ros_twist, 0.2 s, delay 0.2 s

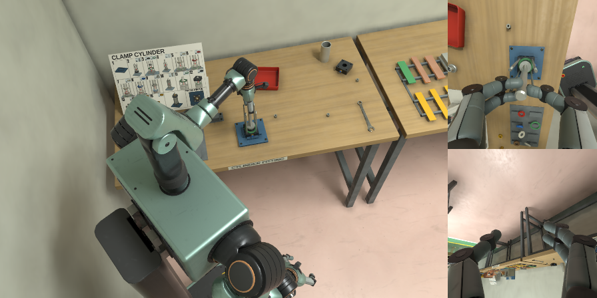R 284 -208 946, 51 12 -85, -23 97 0, 70, tips 0 -44 145, 12 43 147, -12 43 147. L 573 381 1045, 8 5 -100, -52 -85 -8, 5, tips 0 13 130, 12 -7 130, -12 -11 130. Base. Camera -69 -425 2317, 28 47 -84, 77 -63 -9

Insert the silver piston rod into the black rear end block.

right_twist: {linear: {x: 0.000, y: 0.000, z: 0.000}, angular: {x: 0.00, y: 0.00, z: 0.00}}
right_gripper: {position: 0.070}
right_thumb: {thumb_x: 0.000, thumb_y: 0.000, thumb_z: 0.000}
right_index: {index_x: 0.000, index_y: 0.000, index_z: 0.000}
right_middle: {middle_x: 0.000, middle_y: 0.000, middle_z: 0.000}
left_twist: {linear: {x: 0.005, y: 0.000, z: -0.010}, angular: {x: 0.00, y: 0.00, z: 0.00}}
left_gripper: {position: 0.000}
left_thumb: {thumb_x: 0.000, thumb_y: 0.000, thumb_z: 0.000}
left_index: {index_x: 0.000, index_y: 0.000, index_z: 0.000}
left_middle: {middle_x: 0.000, middle_y: 0.000, middle_z: 0.000}
cmd_vel: {linear: {x: 0.000, y: 0.000}, angular: {z: 0.00}}
